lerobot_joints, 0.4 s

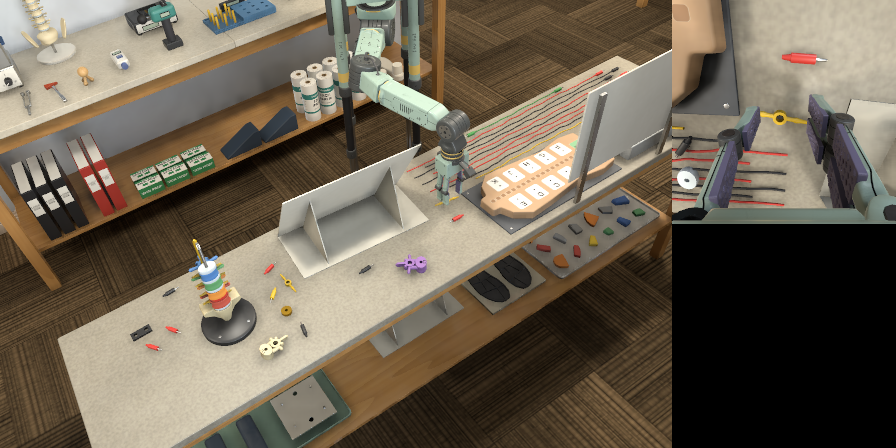R joints 16 98 -99 60 -78 86 11, 864 160 821, 0 1 -100, 54 -84 -1, 49. Torso joints 617. Base. Camera 2150 -85 2039, -70 -6 -71, 3 99 -11
{"j1.pos": 15.8, "j2.pos": 98.2, "j3.pos": -98.9, "j4.pos": 60.1, "j5.pos": -77.9, "j6.pos": 86.2, "j7.pos": 10.9, "grip.pos": 41, "t1.pos": 616.9, "forward.pos": 0.0, "left.pos": 0.0, "turn_left.pos": 0.0}

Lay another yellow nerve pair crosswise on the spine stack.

{"j1.pos": 15.8, "j2.pos": 95.5, "j3.pos": -100.5, "j4.pos": 60.5, "j5.pos": -79.5, "j6.pos": 83.4, "j7.pos": 11.2, "grip.pos": 41, "t1.pos": 617.0, "forward.pos": 0.1, "left.pos": -0.2, "turn_left.pos": 0.0}
